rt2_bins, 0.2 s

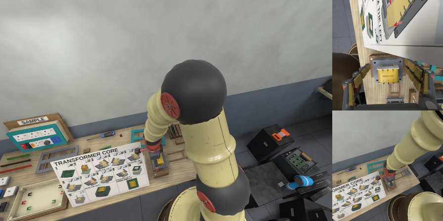R 375 169 856, 0 2 -100, 100 3 0, 108. Base. Camera 52 176 1672, 64 -15 -75, -22 -97 0

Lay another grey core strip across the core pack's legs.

0 128 128 128 128 128 128 47 128 128 128
